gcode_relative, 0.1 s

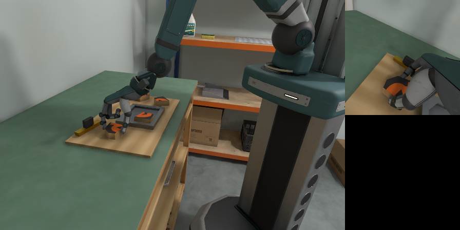R 570 -176 33, 25 23 -94, 69 -72 1, 29, tips 15 16 124, 15 77 125, 6 43 66. Base. Camera 741 448 378, -47 -77 -42, -86 50 5

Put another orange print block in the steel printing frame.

G91 G1 X0.7 Y-0.3 Z-0.7 A-2.9 B2.2 C4.3 S14.3
